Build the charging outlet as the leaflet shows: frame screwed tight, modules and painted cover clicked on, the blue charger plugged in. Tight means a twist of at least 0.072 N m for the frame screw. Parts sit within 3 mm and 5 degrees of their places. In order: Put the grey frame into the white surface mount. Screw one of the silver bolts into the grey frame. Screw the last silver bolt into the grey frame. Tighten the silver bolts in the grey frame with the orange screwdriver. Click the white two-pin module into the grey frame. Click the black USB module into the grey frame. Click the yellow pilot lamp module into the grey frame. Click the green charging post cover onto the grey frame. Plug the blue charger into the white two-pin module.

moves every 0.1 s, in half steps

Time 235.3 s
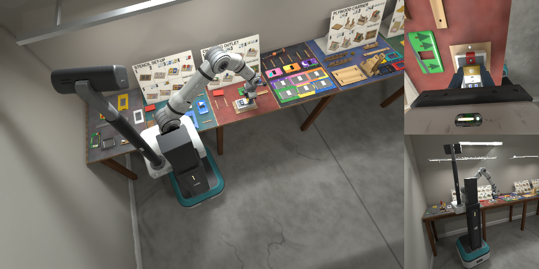C564 R553798455500600500525500403039e501668423

hold
hold
hold
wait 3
R499482498500498500500
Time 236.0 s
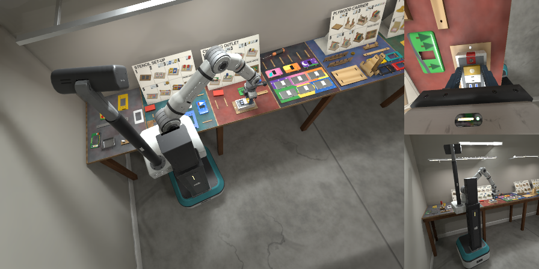C564 R553798455500600500525500403048e501668423

R499460498
R497420499500496500500
R493390500500494500538
R473364502500488500500
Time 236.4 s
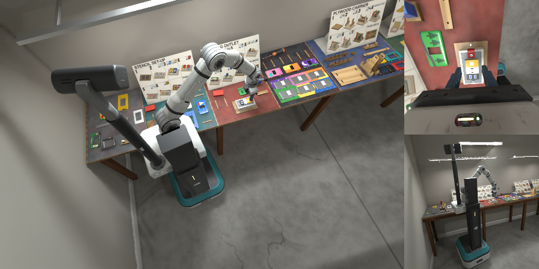C564 R553784455500600500527500404048e495660419

R443360502500486500500
R401382507498480501500
R365416510498476501500
R341456513498474501500
